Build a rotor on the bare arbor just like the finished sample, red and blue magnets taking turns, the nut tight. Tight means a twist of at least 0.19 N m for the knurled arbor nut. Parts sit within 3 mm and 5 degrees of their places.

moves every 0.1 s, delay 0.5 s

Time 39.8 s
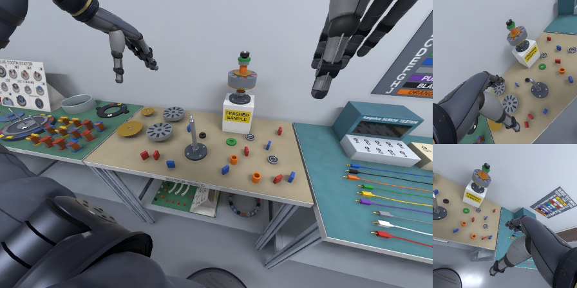C543 R534514306500600500547500588096t515488623i521606624m504606625r487607622l472604602e592498258 L446531363500600500453500412096t515512623i521394624m504394625r487393622l472396602e382529302

hold
Lm500502500
Li498500500m500519499r500511501l500502501
Li496500500m500544485r500542494l502524507
Li495500500m502556462r502564467l506554496
Li496500500m502543456r503553448l507562468
Lm502519467r502525452l504540454
Lm501505486
Lm500501493l501500485
Lm500500495r500500498l501500497
Rm500498500 Ll501500498
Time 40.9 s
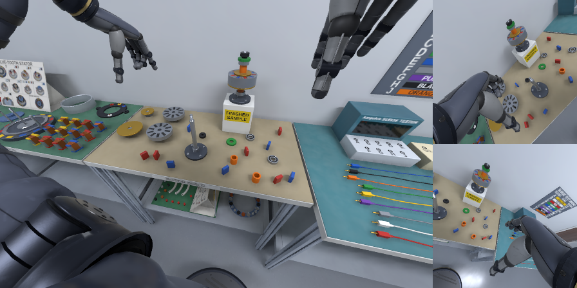C543 R535514306500600500547500588096t515488623i521606624m504606625r487607622l472604602e592498258 L446531363500600500453500412077t515512623i517395624m505446601r488448605l476435606e382529302

Ri498500500m500481499r500489501l500498501 Lr500500499
Ri496500500m500456485r500458494l502476507 Ll500500498
Ri495500500m502444462r502436467l506446496 Ll500500498
Ri496500500m502457456r503447447l507438468
Rm502481467r502475452l504460454
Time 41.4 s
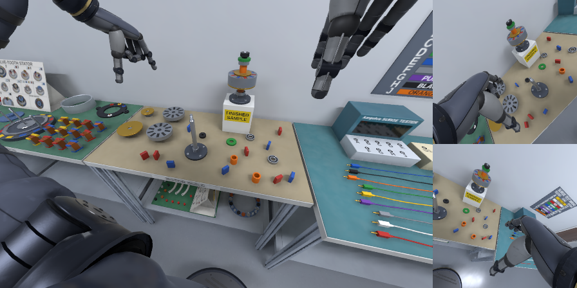C543 R535514306500600500547500588096t515488623i521606624m504606625r487607622l472604602e592498258 L446531363500600500453500412072t515512623i515395624m506456575r490460567l479461563e382529302

Rm501495486
Rm500499493l501500485
Rm500500495r500500498l501500497
Rl501500498 B500500502
B500500506
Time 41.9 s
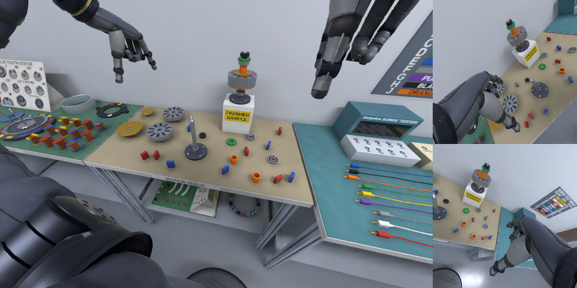C543 R535514306500600500547500588072t515488623i516605624m506545586r490540582l478542588e592498258 L446531363500600500453500412072t515512623i515395624m506456574r490460566l478461560e382529302

Rl500500498 B500500513
Rl500500498 B500500521
B500500527
L498500500 B500500533
R499500500 B500500539
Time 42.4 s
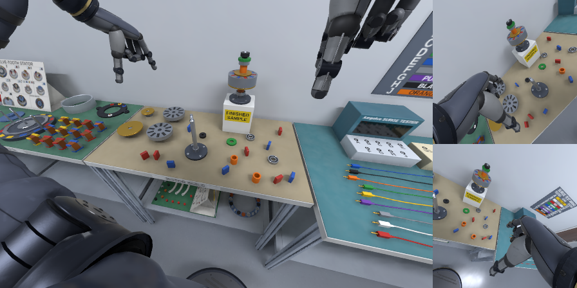C543 R534514306500600500547500588072t515488623i515605624m506544574r490540567l479539562e592498258 L446531363500600500453500412072t515512623i515395624m506456574r490460566l478461560e382529303

B500500545
B500500550
L499500499 B500500555
B500500560
B500500565
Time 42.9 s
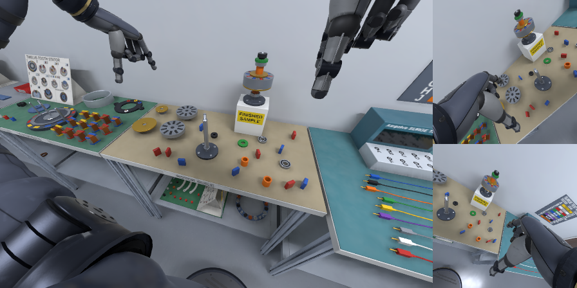C543 R534514306500600500547500588072t515488623i515605624m506544574r490540567l478539560e593498257 L446531363500600500453500412072t515512623i515395624m506456574r490460566l478461560e383529304

B500500569
B500500572
B500500575
R499500500 B500500578
B500500580
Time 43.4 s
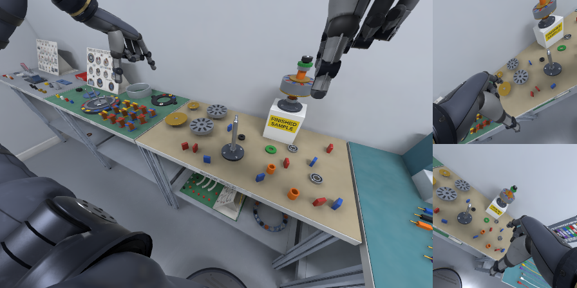C543 R534514306500600500547500588072t515488623i515605624m506544574r490540567l478539560e593498256 L445531363500600500453500412072t515512623i515395624m506456574r490460566l478461560e384530305

B500500582
B500500583
L500499499 B500500584
B500500584
B500500584
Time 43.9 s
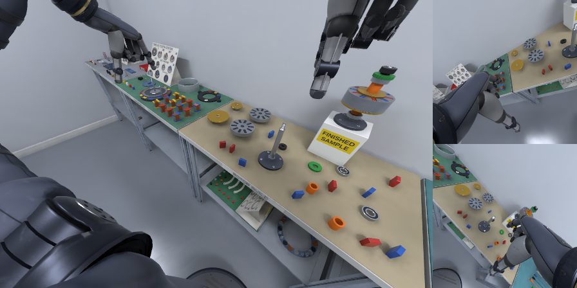C543 R534514306500600500547500588072t515488623i515605624m506544574r490540567l478539560e593498255 L445531363500600500453500412072t515512623i515395624m506456574r490460566l478461560e384530306

L500500499 B500500583
B500500581
B500500579
B500500577
B500500574
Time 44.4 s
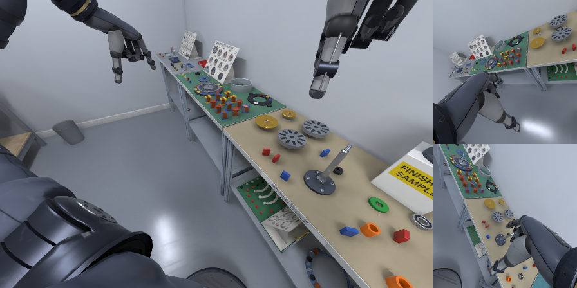C543 R534514306500600500547500588072t515488623i515605624m506544574r490540567l478539560e593498255 L445531363500600500453500412072t515512623i515395624m506456574r490460566l478461560e385530306

B500500570
B500500566
R501499499 B500500561
B500500557
B500500552
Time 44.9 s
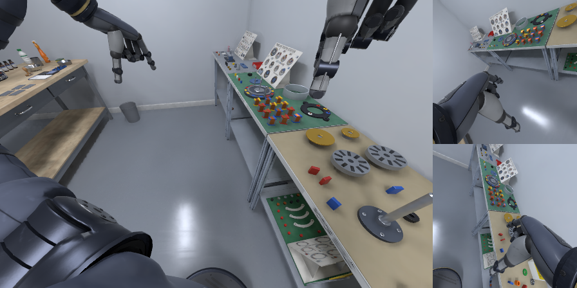C543 R534514306500600500547500588072t515488623i515605624m506544574r490540567l478539560e593498256 L445531362500600500453500412072t515512623i515395624m506456574r490460566l478461560e384530306

L501499500 B500500547
B500500541
L501500500 B500500535
B500500528
L502500500 B500500522
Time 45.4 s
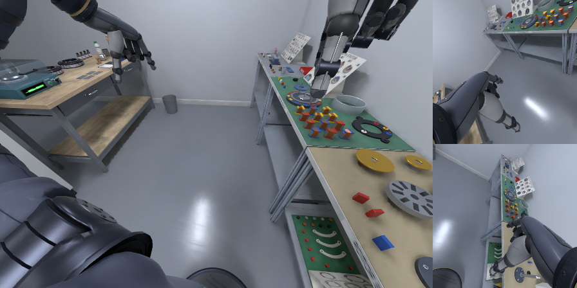C543 R534514306500600500547500588072t515488623i515605624m506544574r490540567l478539560e593497256 L445531362500600500453500412072t515512623i515395624m506456574r490460566l478461560e384530305

R502500499 B500500516
B500500509
B501500503
B506500500
B515500500
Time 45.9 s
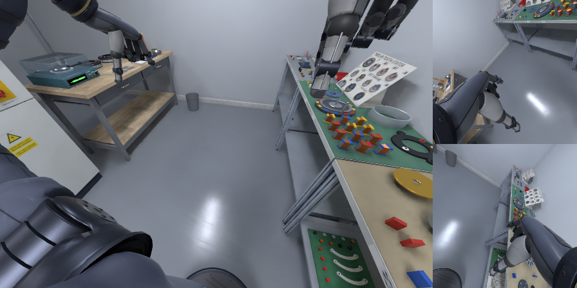C543 R534514306500600500547500588072t515488623i515605624m506544574r490540567l478539560e592497258 L446531363500600500453500412072t515512623i515395624m506456574r490460566l478461560e383530303

B526500500
B535500500
B543500500
B550500500
B557500500
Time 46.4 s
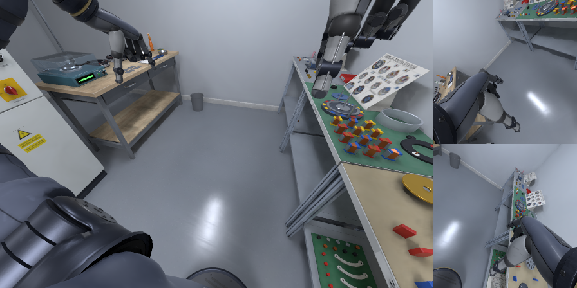C543 R535513306500600500547500588072t515488623i515605624m506544574r490540567l478539560e592498258 L446531363500600500453501412072t515512623i515395624m506456574r490460566l478461560e382529303

B561500500
R501501502 B565500500
B567500500
L501500501 B568500501
B567500501
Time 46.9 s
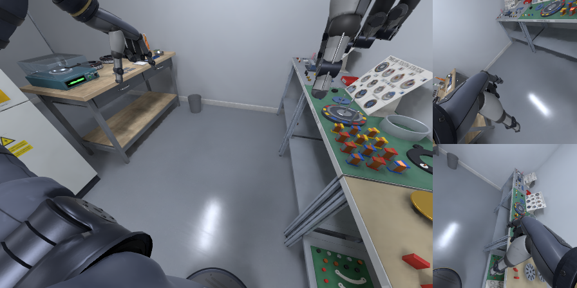C543 R535514306500600500547500588072t515488623i515605624m506544574r490540567l478539560e591498256 L446531363500600500453500412072t515512623i515395624m506456574r490460566l478461560e381529300

B565500501
B561500500
B555500500
B549500500
B542500501
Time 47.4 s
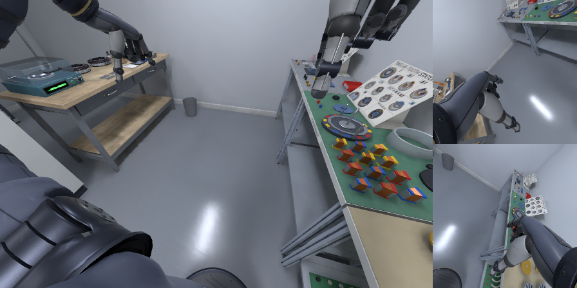C543 R534514306500600500547500588072t515488623i515605624m506544574r490540567l478539560e590498255 L446531363500600500453500412072t515512623i515395624m506456574r490460566l478461560e380529299

B534500501
B524500500
B515500500
B506500499
B501500495
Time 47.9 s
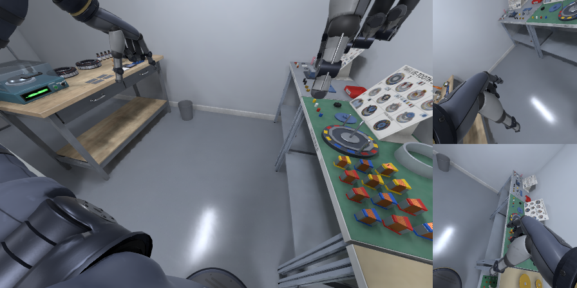C543 R534514306500600500547500588072t515488623i515605624m506544574r490540567l478539560e591498256 L446531363500600500453500412072t515512623i515395624m506456574r490460566l478461560e381529300

B499500488
B499500480
B500500472
L503500501 B500500464
R502500500 B500500458
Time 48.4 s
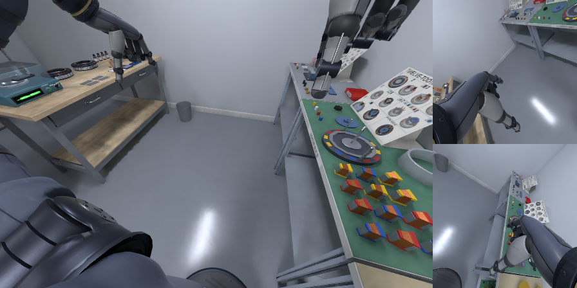C543 R534514306500600500547500588072t515488623i515605624m506544574r490540567l478539560e592498258 L446531363500600500453500412072t515512623i515395624m506456574r490460566l478461560e382529302

B500500451
B500500445
R501500499 L501500500 B500500439
B500500435
B500500430
